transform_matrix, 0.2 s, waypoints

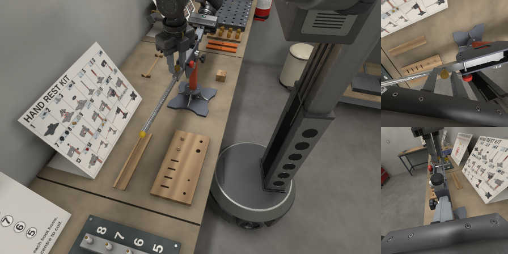R 383 -53 264, 22 88 -42, 97 -24 0, 0. L 428 142 298, -1 -2 -100, -70 -72 2, 32. Base. Camera 329 782 771, 5 -64 -77, -100 -9 1
right matrix: 0.100 0.970 0.222 0.383 0.409 -0.244 0.879 -0.053 0.907 0.003 -0.421 0.264; gripper: 0.000
left matrix: 0.716 -0.698 -0.009 0.428 -0.698 -0.716 -0.019 0.142 0.007 0.019 -1.000 0.298; gripper: 0.032
base: 0.000 0.000 0.000

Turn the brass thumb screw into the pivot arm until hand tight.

right matrix: 0.100 0.970 0.222 0.383 0.409 -0.243 0.880 -0.052 0.907 0.003 -0.421 0.264
left matrix: 0.717 -0.697 -0.005 0.428 -0.697 -0.717 -0.022 0.142 0.011 0.019 -1.000 0.298
